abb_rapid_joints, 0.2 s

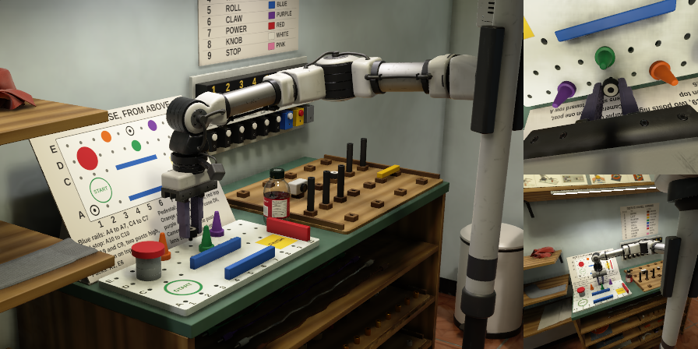R joints -23 85 -96 78 -93 83 -104, 518 529 49, 0 0 -100, -44 90 0, 24. Torso joints 648. Base. Camera -830 1109 568, 85 -46 -27, -48 -88 1
MoveAbsJ [-22.8,85.3,-95.6,78.5,-93.3,83.3,-104.1], vmax, fine, tool0;
g_MoveTo 24.4;
Set_torso [648.0];
Set_base [0.0,0.0,0.0];

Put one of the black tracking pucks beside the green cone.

MoveAbsJ [-22.9,84.8,-96.0,78.2,-93.6,82.9,-104.1], vmax, fine, tool0;
g_MoveTo 0.0;
